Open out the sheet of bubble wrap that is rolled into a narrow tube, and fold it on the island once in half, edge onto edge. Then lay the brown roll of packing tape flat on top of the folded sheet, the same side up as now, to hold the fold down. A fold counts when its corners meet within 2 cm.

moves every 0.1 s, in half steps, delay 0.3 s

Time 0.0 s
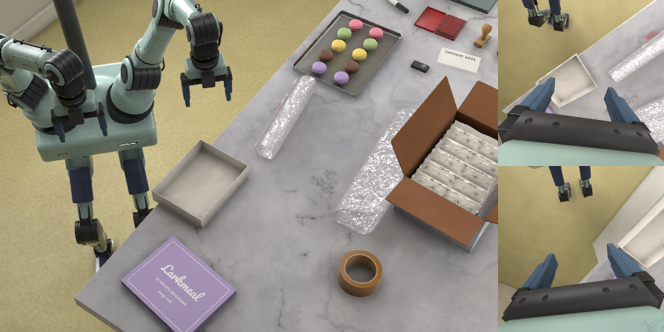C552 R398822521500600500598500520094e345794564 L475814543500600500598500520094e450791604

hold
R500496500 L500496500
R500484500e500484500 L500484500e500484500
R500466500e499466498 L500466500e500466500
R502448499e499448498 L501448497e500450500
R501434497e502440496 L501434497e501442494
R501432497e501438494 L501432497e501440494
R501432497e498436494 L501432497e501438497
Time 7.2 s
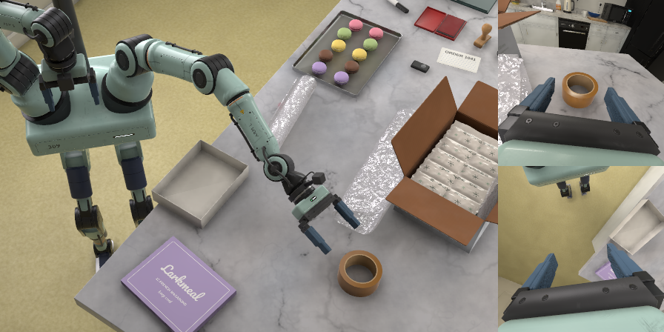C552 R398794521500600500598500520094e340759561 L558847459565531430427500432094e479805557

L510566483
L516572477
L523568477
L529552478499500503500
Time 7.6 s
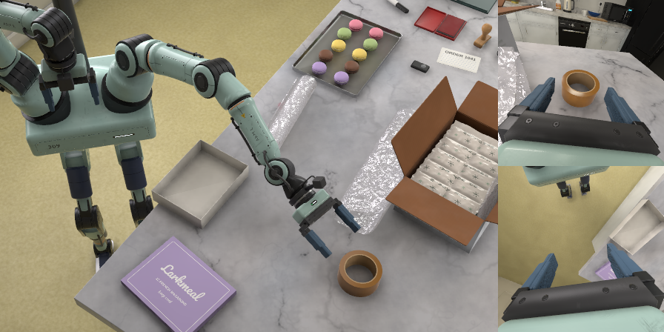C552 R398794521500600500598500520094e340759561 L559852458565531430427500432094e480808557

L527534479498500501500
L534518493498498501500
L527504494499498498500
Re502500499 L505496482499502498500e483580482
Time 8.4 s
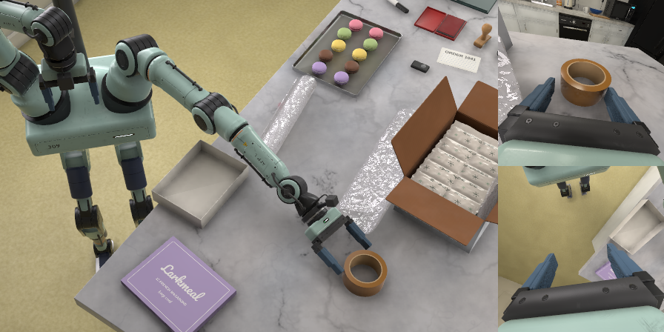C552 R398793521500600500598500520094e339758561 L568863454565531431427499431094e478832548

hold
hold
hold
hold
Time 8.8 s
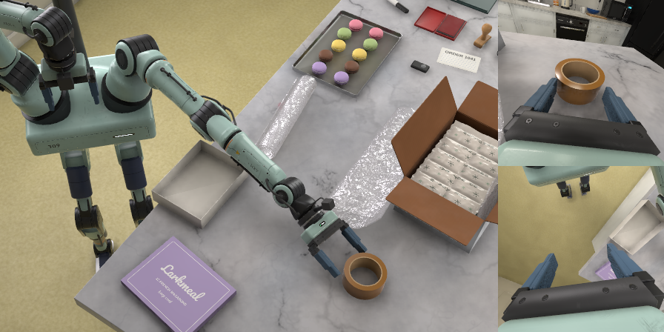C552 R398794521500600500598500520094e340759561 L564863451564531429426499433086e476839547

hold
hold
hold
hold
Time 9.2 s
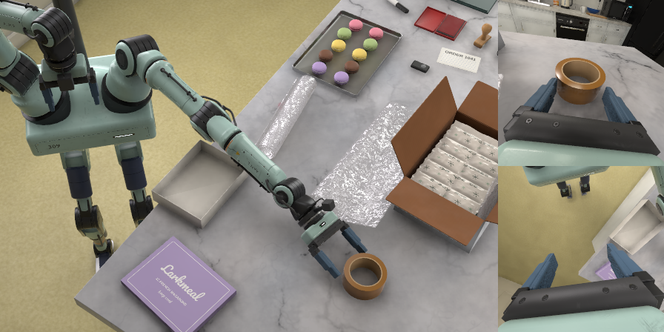C552 R398794521500600500598500520094e340759561 L564863451564531429426499433086e476839547

hold
hold
hold
hold
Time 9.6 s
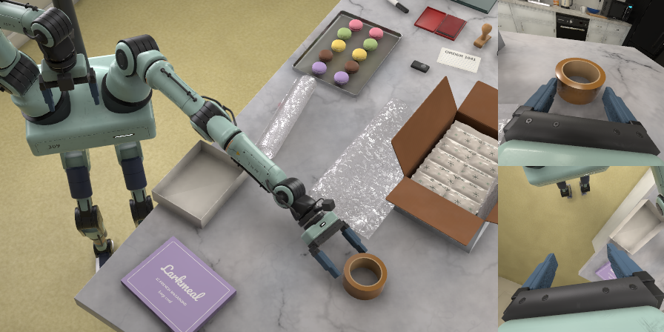C552 R398794521500600500598500520094e340759561 L565863451564531430426500433086e476839547

hold
L501490502501500502500
L499480503504500502500
L498466504505500504500
L495458503505500504500
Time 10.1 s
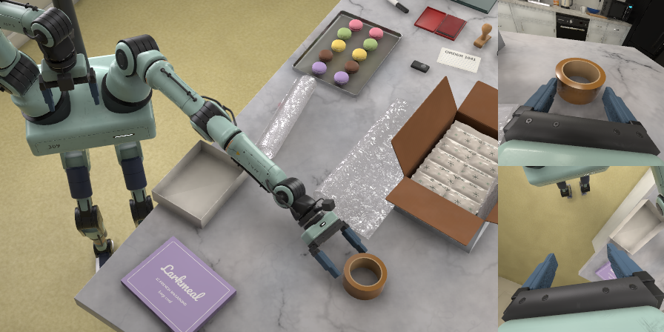C552 R398794521500600500598500520094e340759561 L565863451564531430426500433086e476839547

L491456501507502503500
L490460500507506500503
L486474490508512490500
L481490484506520484504
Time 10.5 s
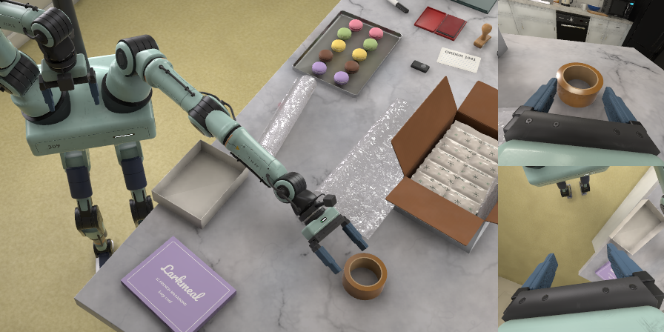C552 R398794521500600500598500520094e340759561 L564858451563534430426500433086e476833546

L476506475506526477500
L474510472504528473500
L474512469505528472500
L476510473504526473503
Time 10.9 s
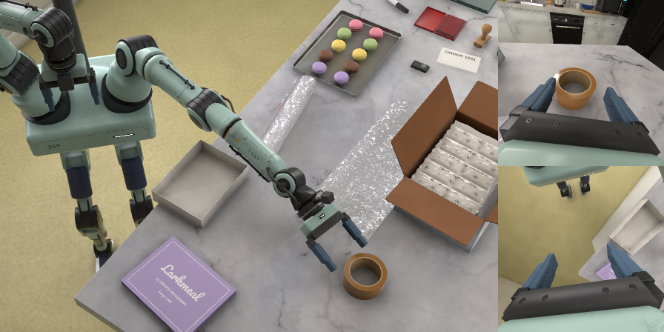C552 R398794521500600500598500520094e340759561 L562854450560534427421506439091e475827546

L481508476503522476500
L487508485500516483500
L494504492500510490500
hold
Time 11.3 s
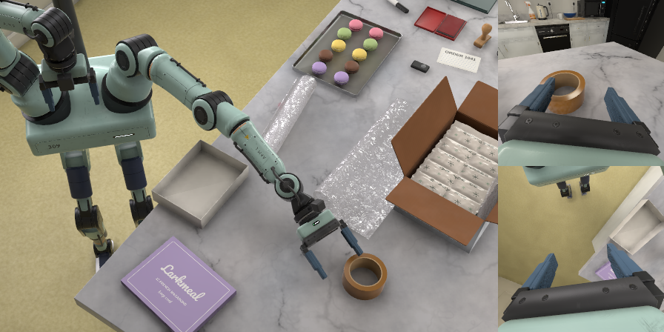C552 R398794521500600500598500520094e339759561 L558856446553528420415518450094e478830549

hold
hold
hold
L500502500
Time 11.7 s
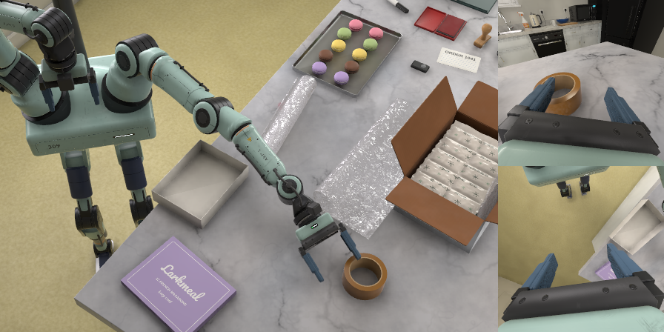C552 R398794521500600500598500520094e340759561 L556857444549524416413525457094e479835549

L499506498
L497508499
hold
L500502500
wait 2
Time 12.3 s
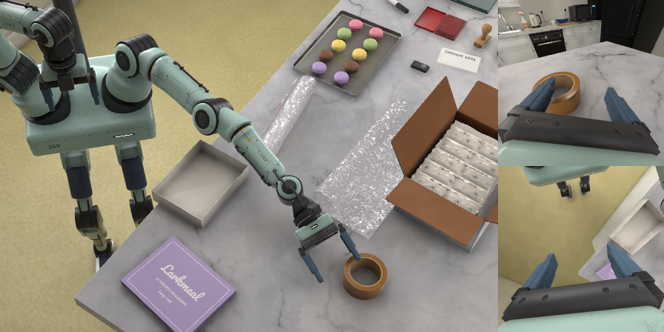C552 R398794521500600500598500520094e340759561 L556858443549524416413525457094e478836549

hold
L498502501
L498502501503502501500
L497502502505502504500
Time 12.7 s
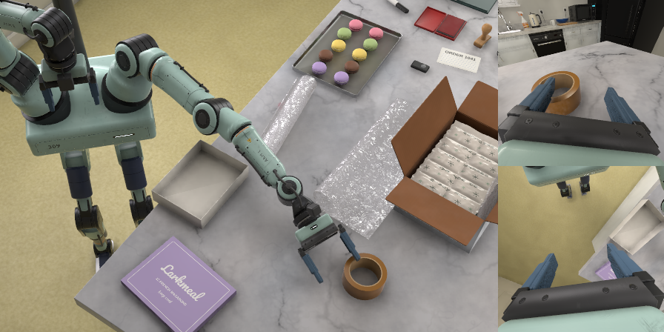C552 R398794521500600500598500520094e340759561 L556858443549524416413525457094e478836549

L497502502508502504500
L495502503509500506500
L495502503512500506500
L493502505512500506500
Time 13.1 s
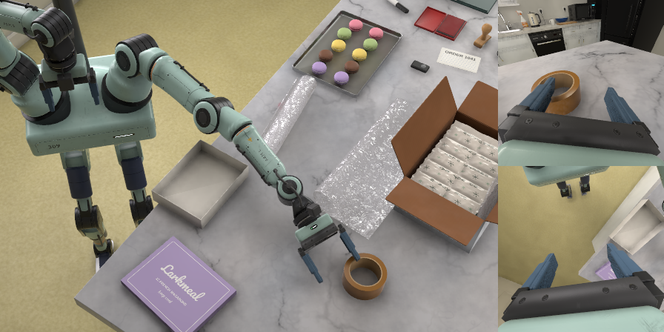C552 R398794521500600500598500520094e340759561 L556858444548525416413525458094e479835549

L495504506512502506500
L493504507512502506500
L496504508512500506500
L493502507509500506500
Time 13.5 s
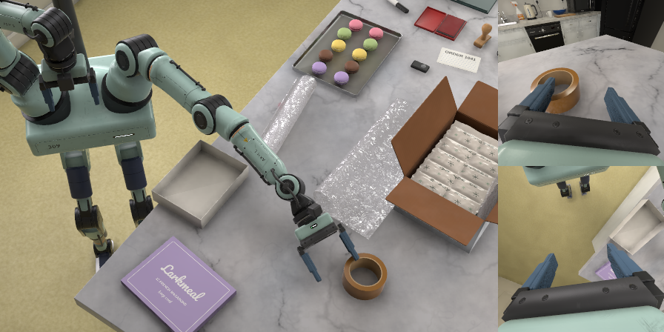C552 R398794521500600500598500520094e340759561 L555858444547531418412525459094e478833548

L492504506509500506500
L495504506508502504500
hold
hold
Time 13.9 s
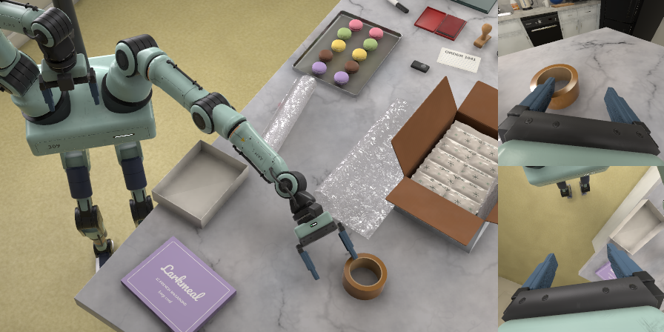C552 R398794521500600500598500520094e340759561 L554859445545539420411524461094e477831548

hold
hold
L501500497499498498500
L502496496496498498500
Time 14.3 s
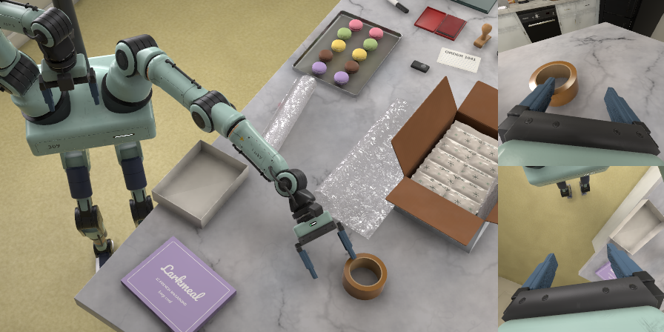C552 R398794521500600500598500520094e340759561 L554860446544542421410524463094e477830548

L504494492492498496500
L508494490485498493500
L509496489483498490500
L510500490480498489500
L509502492483498490500
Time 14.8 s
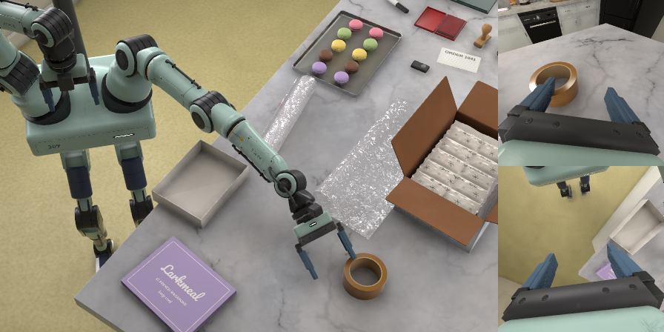C552 R398794521500600500598500520094e340759561 L554859446545540420411524462094e477830548

L508502494484498491500e506528505
L508502497488498494500e505522504
L504504499
hold
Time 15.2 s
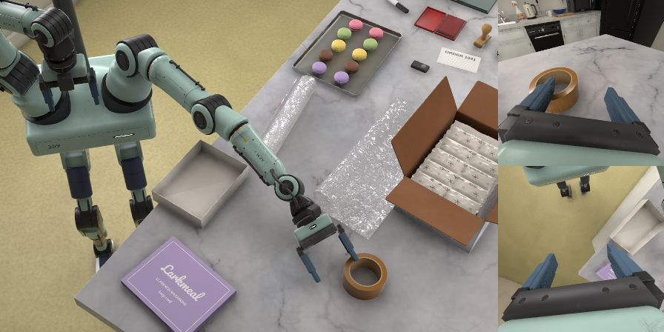C552 R398794521500600500598500520094e339759561 L555859444548530417412525458094e478834548

hold
L500504500
hold
L500504500
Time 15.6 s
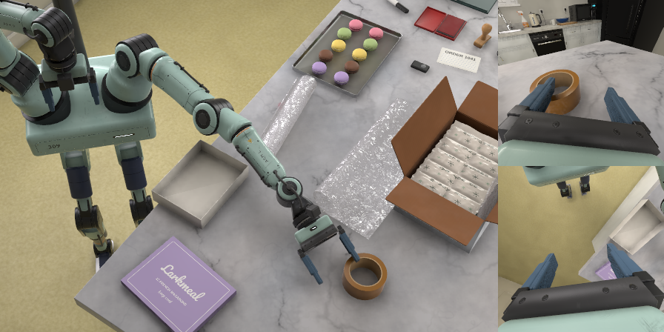C552 R398794521500600500598500520094e340759561 L556859443549524416414525456094e478836549

hold
L500504500
hold
L500504500
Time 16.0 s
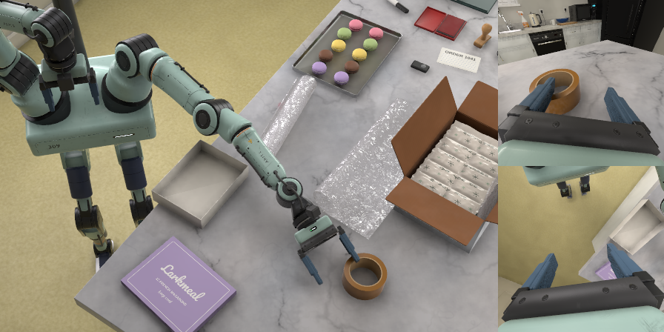C552 R398794521500600500598500520094e339759561 L556860443549524416414525456094e478837549

hold
L500506500
L500500500
hold
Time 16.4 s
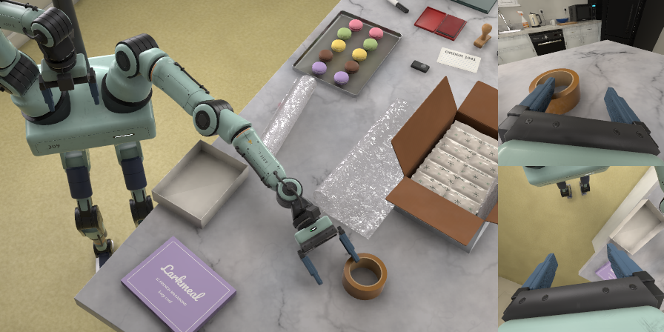C552 R398794521500600500598500520094e339759561 L556860443549524416414525456094e478837549

hold
hold
hold
hold
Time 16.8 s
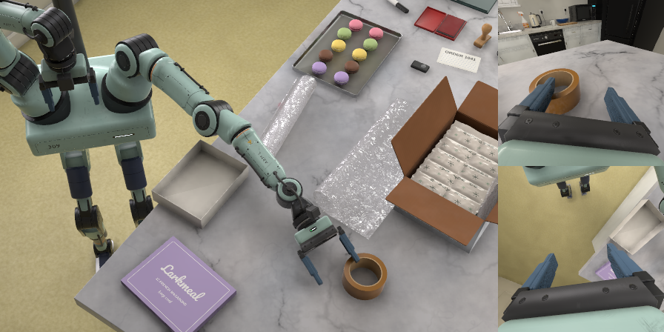C552 R398794521500600500598500520094e339759561 L556860443549524416414525456094e478837549

hold
L498502501
L498504501
hold
L498506501
L498506501504502502500
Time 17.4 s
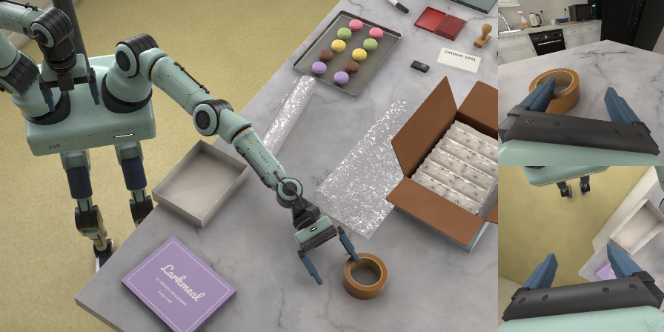C552 R398794521500600500598500520094e339759561 L556860443549524416414525457094e478837549

L497506502506502505500
L497506502509502506500
L496506501510500508500
L495508503510500508500
